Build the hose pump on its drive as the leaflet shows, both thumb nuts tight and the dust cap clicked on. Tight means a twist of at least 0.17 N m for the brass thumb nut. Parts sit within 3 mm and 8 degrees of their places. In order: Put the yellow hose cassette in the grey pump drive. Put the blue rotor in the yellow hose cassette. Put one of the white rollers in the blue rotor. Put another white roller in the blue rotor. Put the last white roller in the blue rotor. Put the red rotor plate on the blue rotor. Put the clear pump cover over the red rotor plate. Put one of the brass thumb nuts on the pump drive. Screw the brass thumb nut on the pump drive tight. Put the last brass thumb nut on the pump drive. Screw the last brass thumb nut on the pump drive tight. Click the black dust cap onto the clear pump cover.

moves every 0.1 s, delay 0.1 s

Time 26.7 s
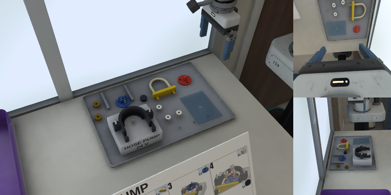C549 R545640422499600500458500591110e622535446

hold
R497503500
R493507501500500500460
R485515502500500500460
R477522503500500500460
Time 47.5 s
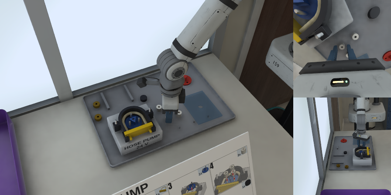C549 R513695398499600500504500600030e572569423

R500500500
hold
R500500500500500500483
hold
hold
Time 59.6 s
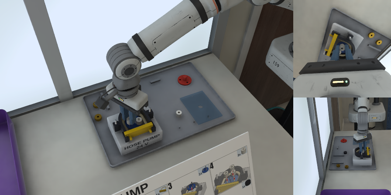C549 R482678382499600499419500559017e562586417

R500506500
R501505500
R500505500
R500505500
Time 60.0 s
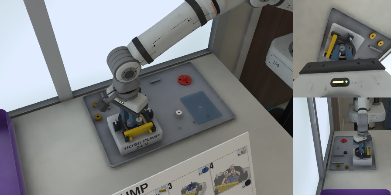C549 R482680382500600500419500559017e561588417

hold
hold
hold
R500500500500500500514
R500500500500500500509
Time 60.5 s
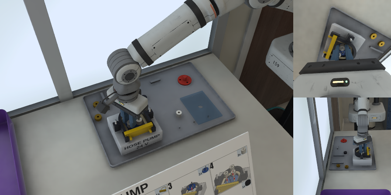C549 R482682382499600499419500559017e561588417

hold
hold
hold
hold
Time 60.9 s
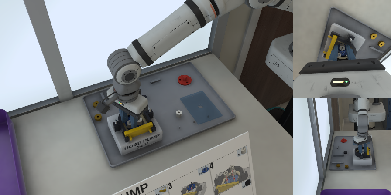C549 R482682382500600500419500559026e561588417

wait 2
R500493500
R501485500500499500500
R504475502500498500500
R510470505500496500504
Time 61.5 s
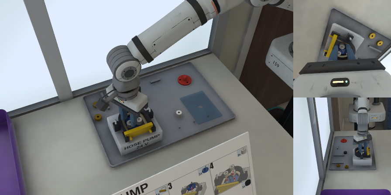C549 R482678382499600499419500558026e561587417

R521471511500494500500
R533478518500492500500
R545491524500490500500
R552503527500489500500
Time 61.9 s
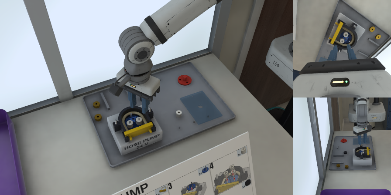C549 R492668387499600499414500551030e569574420

R555514528501488499500
R553520527501488499500
R544527523500488499500
R535531518500489500500
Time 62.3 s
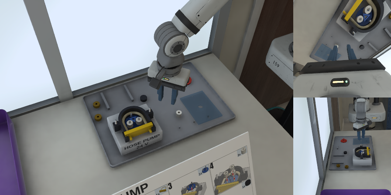C549 R514674398499600500407500536030e580560426

R523533512500490500500
R513530507501492500500
R505524504501495499500
R502517501500497499500
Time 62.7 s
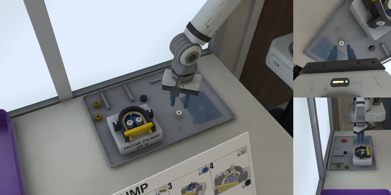C549 R522687403499600500403499523030e580559427

R501509500
hold
hold
hold
R500506500
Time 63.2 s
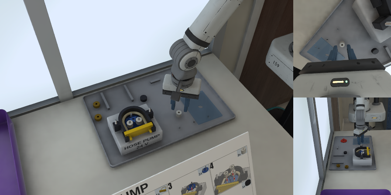C549 R522690403500600500402500521030e578562426

R500513501
R500515501
R500511501
R500506500
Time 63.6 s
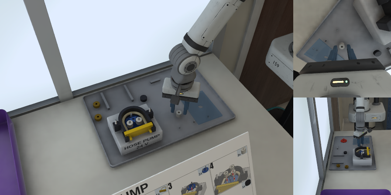C549 R522695403500600500402500521030e576564425

hold
hold
hold
R501499500500500501483
hold
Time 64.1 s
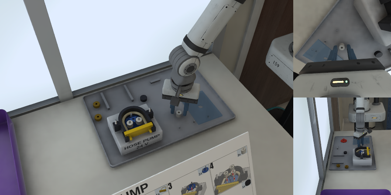C549 R522696403500600500402500521030e575565425

R500500500500500500500
R500500500
hold
hold
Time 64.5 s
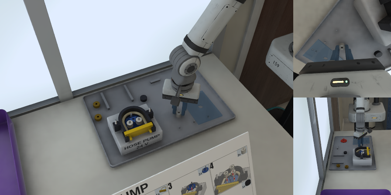C549 R522696403500600499402500521018e575564425

R500500500500500500494
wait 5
R500492501
R500483500500499500500
R497471499500496500500
R491463496500492500500
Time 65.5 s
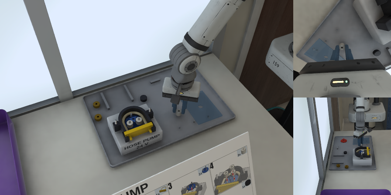C549 R522693403500600499402500521018e577563426

R475456491500487500500
R460455487500483500500
R448462483500480500500
R442472482500478500500
